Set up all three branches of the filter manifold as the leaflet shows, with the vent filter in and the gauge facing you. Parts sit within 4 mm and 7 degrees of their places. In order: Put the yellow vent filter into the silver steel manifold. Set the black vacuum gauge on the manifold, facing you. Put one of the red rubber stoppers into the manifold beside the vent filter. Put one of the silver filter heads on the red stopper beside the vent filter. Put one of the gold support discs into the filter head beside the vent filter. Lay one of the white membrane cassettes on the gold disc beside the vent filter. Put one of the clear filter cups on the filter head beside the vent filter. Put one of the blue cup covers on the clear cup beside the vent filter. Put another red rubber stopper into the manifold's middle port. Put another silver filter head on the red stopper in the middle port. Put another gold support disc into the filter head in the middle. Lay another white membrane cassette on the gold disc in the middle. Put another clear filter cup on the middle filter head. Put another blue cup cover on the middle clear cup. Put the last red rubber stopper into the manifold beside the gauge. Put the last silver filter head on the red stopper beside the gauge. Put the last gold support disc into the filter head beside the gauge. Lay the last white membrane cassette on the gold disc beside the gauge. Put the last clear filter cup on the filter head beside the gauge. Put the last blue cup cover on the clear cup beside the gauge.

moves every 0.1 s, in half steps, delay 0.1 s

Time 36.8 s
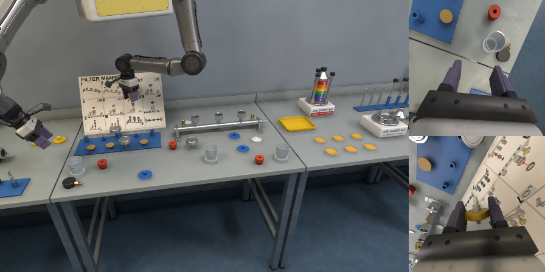C531 R405641569500600501423499563042e486591555 L342648482547587518536500407057e354552425

hold
hold
R511500495504502495500
R525500492509504492500
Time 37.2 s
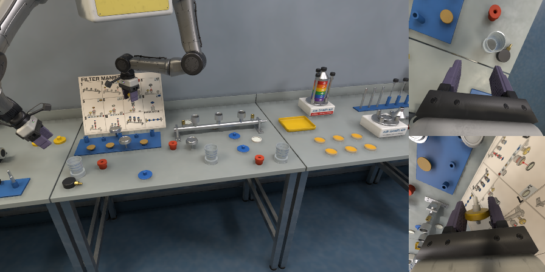C531 R405641569500600501423499563042e486591555 L342648483547587518536500407057e354552425

R544504484513504487500
R560506482517506482500
R565506479521508480500
R566506478522508479500e531488481
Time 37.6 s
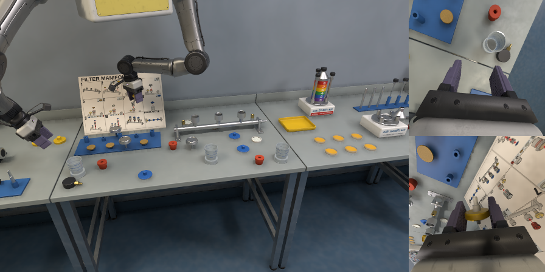C531 R414642566509599510425500566042e491589551 L342648483547587518536500407057e354552425

R569506479523508476500
R570508480523508476500
R569508479521506477500
R567506483521506477500
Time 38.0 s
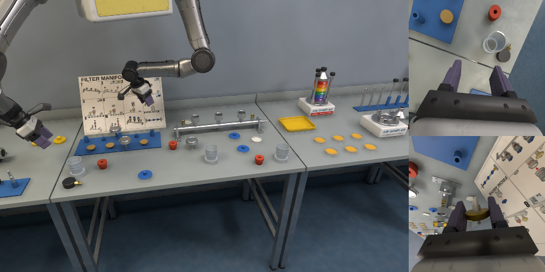C531 R429643562526593525429501571042e497586546 L342648483547587518536500407057e354552425

R569506486521508477500e520480464
R568506489521506477500e518472445
R571508489520506476500e513470438
R570508492520506476500e507470439
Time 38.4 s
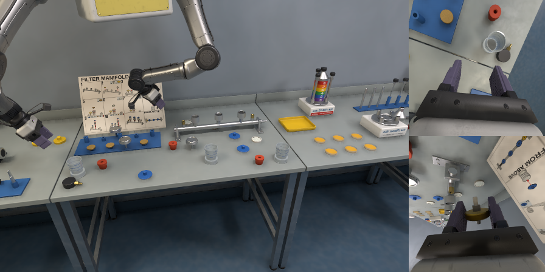C531 R444645558543582538433501574042e502582538 L342648482547587518536500407057e354552425

R570508495520504476500e504470441
R570510495520504476500e501476455
R569514493519504477500e496480463
R564518494518504480500
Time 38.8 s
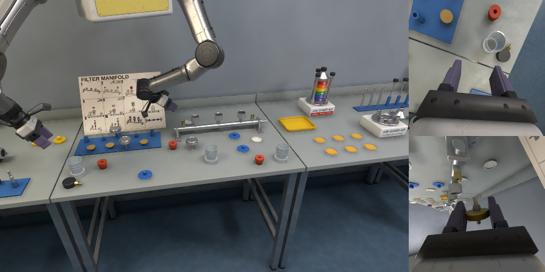C531 R460647557558566547436501577042e503576526 L342648482547587518536500407057e354552425

R552526494514504484500
R538534498510504487500
R519534500
R504530500
